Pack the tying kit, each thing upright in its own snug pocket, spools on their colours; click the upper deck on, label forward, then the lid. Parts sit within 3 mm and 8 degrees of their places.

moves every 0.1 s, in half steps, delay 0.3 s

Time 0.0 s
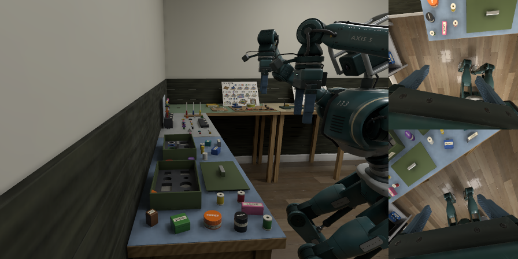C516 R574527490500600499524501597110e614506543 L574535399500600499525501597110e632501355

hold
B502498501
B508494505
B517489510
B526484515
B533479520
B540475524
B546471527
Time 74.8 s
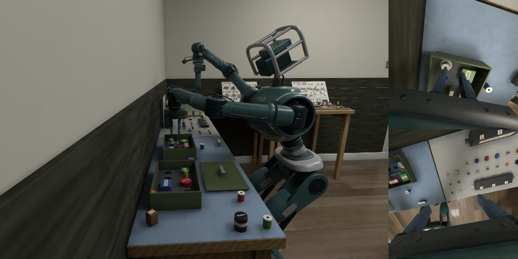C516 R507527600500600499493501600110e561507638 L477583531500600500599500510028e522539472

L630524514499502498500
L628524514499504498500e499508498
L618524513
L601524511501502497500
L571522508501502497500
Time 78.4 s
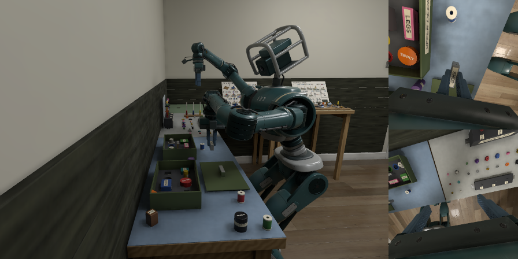C516 R507527600500600499493501600110e561507638 L518587486500600500600500505015e537545418

L462486376
L463484377498498501500
L461486379
L460486377
L463486377
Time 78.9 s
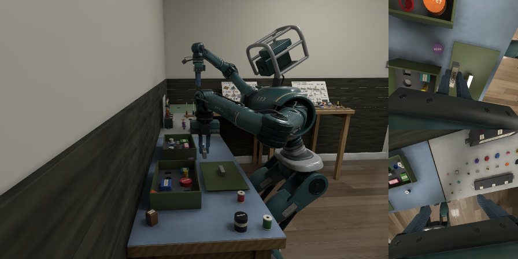C516 R507527600500600499493501600110e561507638 L509583453500600501600500506015e556545400

L462488376498498501500
L461492379e511490495
L464500391
L470508408
L479518443
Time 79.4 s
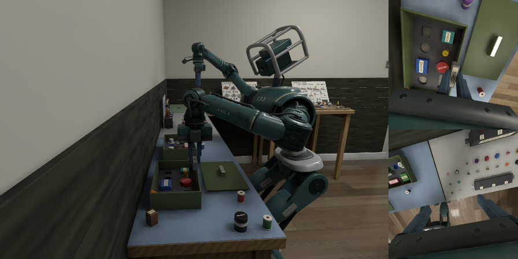C516 R507527600500600499493501600110e561507638 L500580419500600501600500507015e566546394

L488522472
L493514493
hold
hold
L501500502
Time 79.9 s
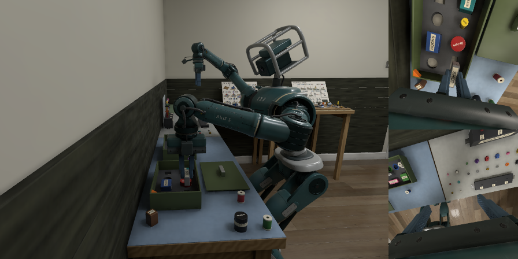C516 R507527600500600499493501600110e561507638 L495583402500600501600500507015e567546394

hold
hold
hold
L501520502
L501538502
L500544500
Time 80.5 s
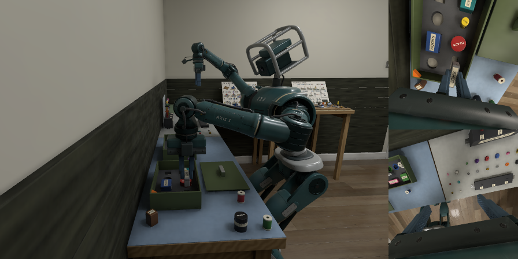C516 R507527600500600499493501600110e561507638 L495583402500600500600500507015e567546394

L500540500
L501528502
L500518500
L500512500
L500512500
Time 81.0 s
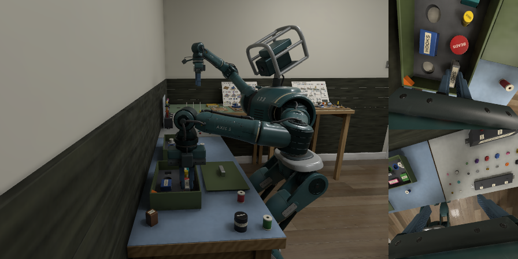C516 R507527600500600499493501600110e561507638 L495593402500600500600500507015e568548394

hold
L500502500
hold
hold
hold
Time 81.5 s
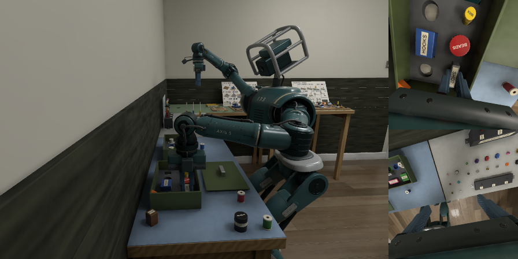C516 R507527600500600499493501600110e561507638 L495595402500600500600500507015e568550394

L500506500
L500514500500500500514
L500512500500500500507
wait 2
L500496500
L500472500
L501448497500498500500
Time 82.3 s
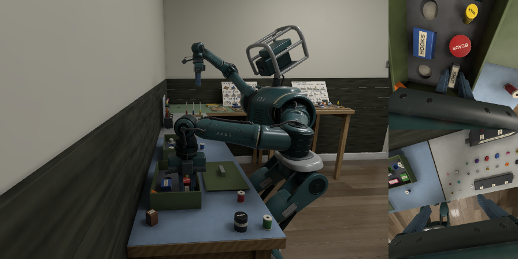C516 R507527600500600499493501600110e561507638 L495597402500600500600500507022e568550393

L513432487500486500500
L528432473500470500525
L545454459500454500500
L555480448502444499500
L559500443501440497500
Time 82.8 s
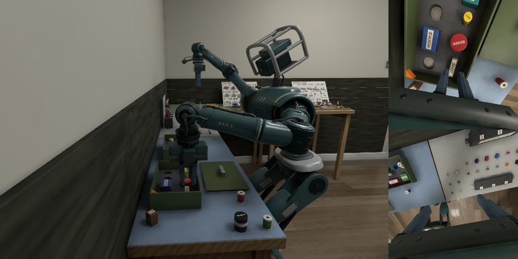C516 R507527600500600499493501600110e561507638 L497586400499600500599500515023e568548393

L561510442499438498500
L561512442500438500500
L561512442500438500500
L561514442500438500500
L560514445500440500500
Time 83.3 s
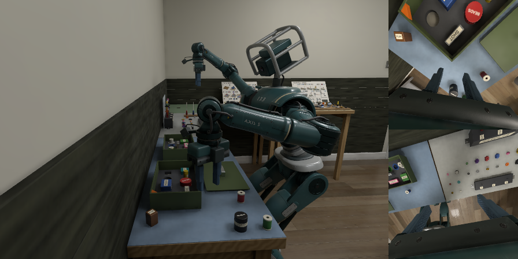C516 R507527600500600499493501600110e561507638 L512583386500600500577500563047e582547389

L554516451500446500500
L543518460499456498500
L528520473501472497500
L514520484500484500500
L507512493
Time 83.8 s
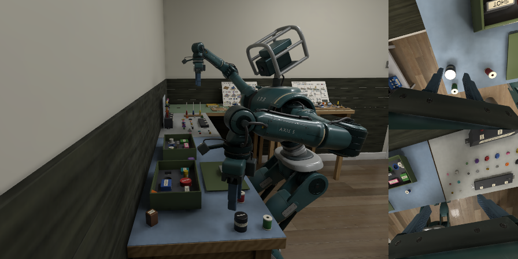C516 R507527600500600499493501600110e561507638 L528587372500600500533500594047e598547387

hold
hold
hold
hold
L498522504
L495542508
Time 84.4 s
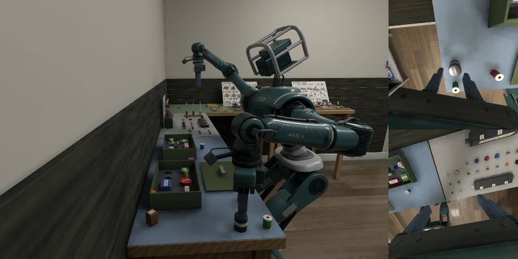C516 R507527600500600499493501600110e561507638 L531590369500600500523500597047e602547387

L497544507
L499530503
L503514501
L502504499500500500476
L500500500
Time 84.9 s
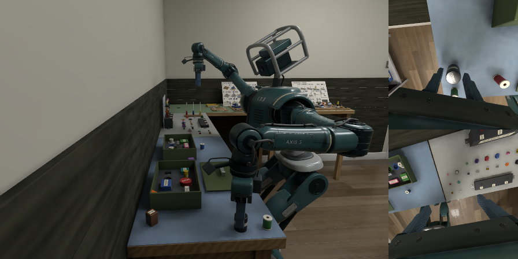C516 R507527600500600499493501600110e561507638 L530597370500600500523500597047e602547387

hold
hold
L498496501
L495472503500496500500
L484446508500488500500
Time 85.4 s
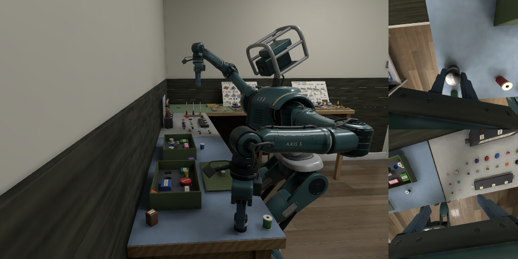C516 R507527600500600499493501600110e561507638 L530598370500600500523500597033e603547387

L455434525500470500500
L424438541500450500500e419498505
Re503498501 L407454552499438498500e405492509
L402470555500434500500e403488517
L402478555500434500500
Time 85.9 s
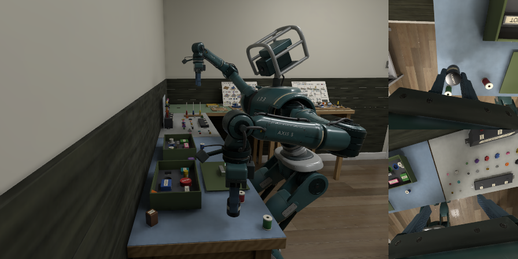C516 R507527600500600499493501600110e561507638 L524587374500600500508500600032e597547387

L404482554500434500500
L404482554498432501500
L404484554499434503500
L413494549499440503500
L427506542500450500500
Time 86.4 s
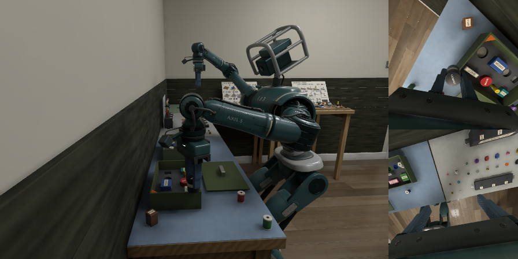C516 R507527600500600499493501600110e561506638 L497580388501600501449500586032e571545393

L455518525500468500500
L478522511498486501500
L494516501499494503500
hold
hold
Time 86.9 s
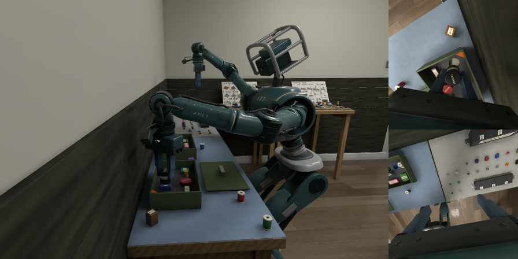C516 R506527600500600499493501600110e561506638 L479581398501600501417501556032e550544404

hold
hold
L500500500
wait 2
L500518500
L500538500e504506495
L499546498e504510495
L500538500500500500500
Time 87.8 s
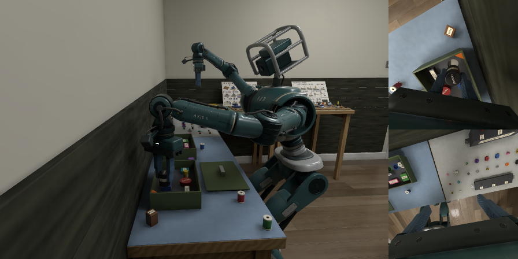C516 R507527600500600499493501600110e561507638 L478582398500600501416500554032e550545404

L500528500
L500518500
L500514500
L500510500
L500506500
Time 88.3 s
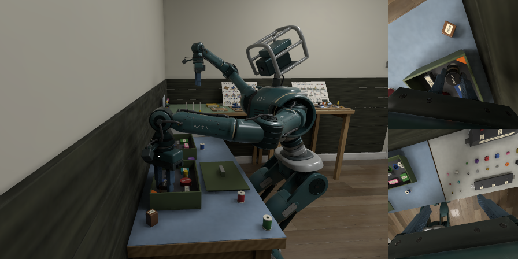C516 R507527600500600499493501600110e561507638 L478592398500600500416500554032e551548403

hold
hold
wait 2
L500508500
L500514500500500500514
L500510500500500500504
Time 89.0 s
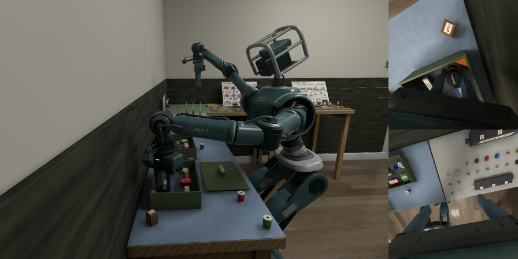C516 R507527600500600499493501600110e561507638 L478594398500600500416500554032e552549403

L500498500
L500474500
L500450496497502502500
L501438490489506509500
L501440483483508515500
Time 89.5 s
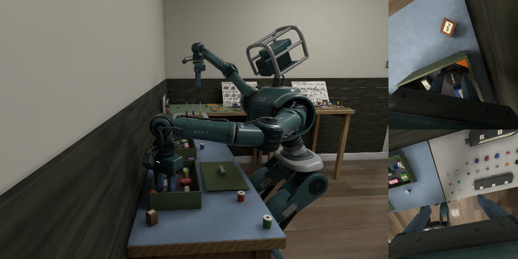C516 R507527600500600499493501600110e561507638 L478595398501600500416500554036e552549403

L501456478480510517500
L500472477476512519500
L501484478478510518500
L500488481481508514500
L499496487486506511500
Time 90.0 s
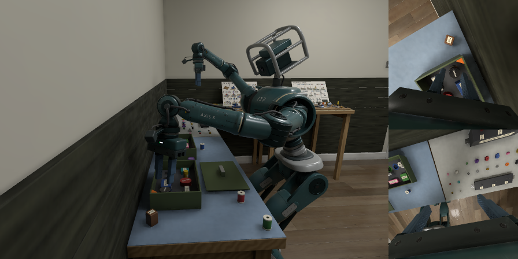C516 R507527600500600499493501600110e561507638 L478581394489599487420499560036e556545400

L500502493491504505500
L501504497497502502500
hold
hold
hold
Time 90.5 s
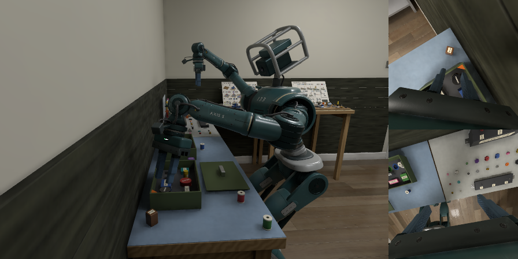C516 R507527600500600499493501600110e561507638 L479580390478594475424500565036e562545396

B500503500
B500509500
B500517500
B500524500
B500527500
B500526500
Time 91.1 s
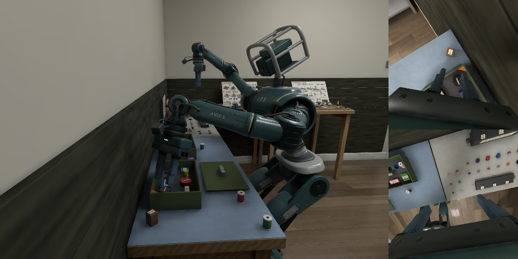C516 R507527598500600499493501600110e561507636 L479580388478594474424500565036e563545395

B500520500
B500512500
hold
hold
hold
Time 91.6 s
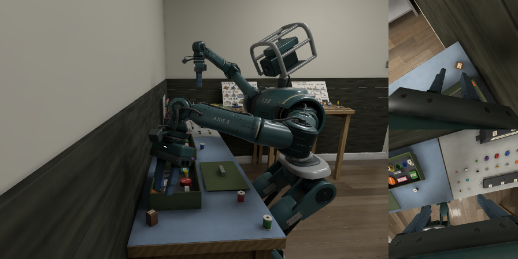C516 R508527585500600499493501600110e562507623 L480580375478594475424500565036e563545382

hold
hold
hold
L486514499
L473528498
L466540497
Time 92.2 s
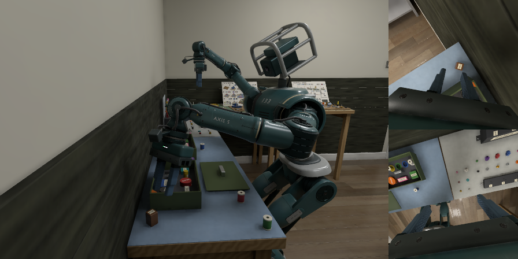C516 R508527585500600499493501600110e562507623 L480580375478594475424500565036e563545381

L468542498
L478534499
L490522499
L497510499
hold
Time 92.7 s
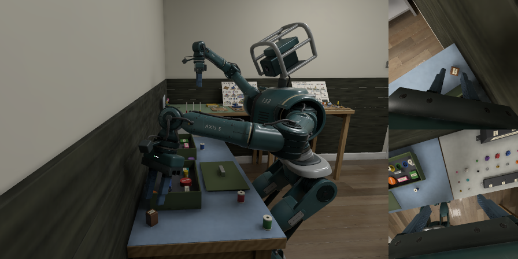C516 R508527585500600499493501600110e562507623 L473587375478594475424500565036e558548384

hold
hold
hold
L500522500500504500500
L498542501500506500500
L499542498500504500500
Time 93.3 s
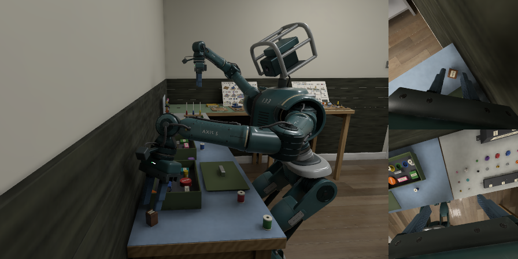C516 R508527585500600499493501600110e562507623 L472590374478594474424500565036e557549384

L500528500
L500514500
hold
hold
L501500502500502500477
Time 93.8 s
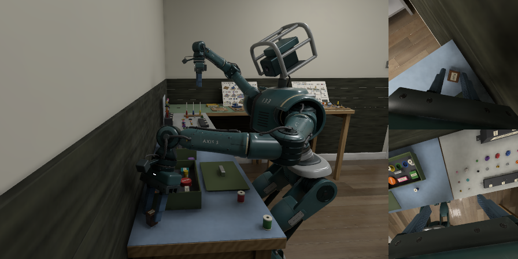C516 R508527585500600499493501600110e562507623 L472598374478594475426500567036e558552384

hold
L500500500500500500500
hold
hold
hold
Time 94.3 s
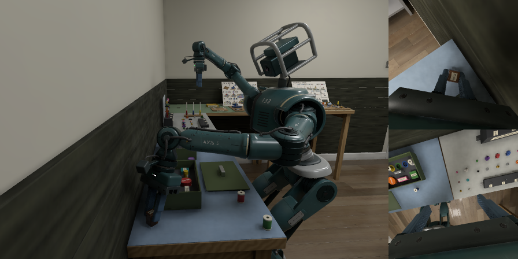C516 R508527585500600499493501600110e562507623 L472599374477594475426500568024e558552384

L500494500
L500472500
L499444503
Re500500500 L501422518500494500500e490468506
L503416536502486499500e486464511
L504438561502478499500
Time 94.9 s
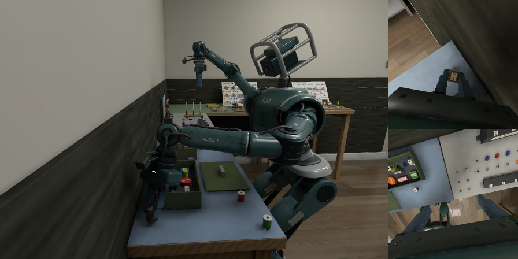C516 R508527585500600499493501600110e562507623 L472595374477594475426500568023e558551384

L505468581503470498500
L506490590502466496500
L506502595501466497500
L508508594502466499500
L507508592502466499500e464498536
